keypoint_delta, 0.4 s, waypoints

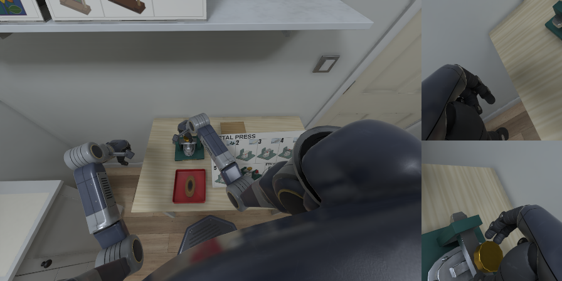R -128 662 454, 1 100 -1, -65 1 76, 48, tips 15 15 124, 24 78 125, 7 78 125, -10 41 65, -22 39 58. L -367 595 299, -8 99 -6, 6 -5 -100, 23, tips 15 -21 124, 15 -73 125, 6 -44 74, -10 -40 66, -21 -39 60. Base. Head -27 57. Camera 788, 0 84 55, 100 0 0

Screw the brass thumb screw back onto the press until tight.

R502500501519501554480501450t500499500i500500500m500500500r500499502l500500501 L501500500499500505499500496t500500500i500501500m500500500r500500500l500500500 B500500500
